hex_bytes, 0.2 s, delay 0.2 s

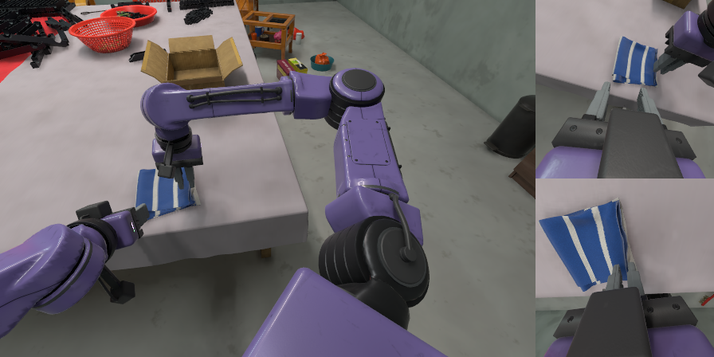R -197 460 412, -7 100 3, 97 6 24, 14. L -266 404 273, -16 64 75, 96 -8 28, 50. Camera 510, 0 74 68, 100 0 0

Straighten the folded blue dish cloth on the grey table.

7CE7F58067E57FC812DA480080080080080080076E
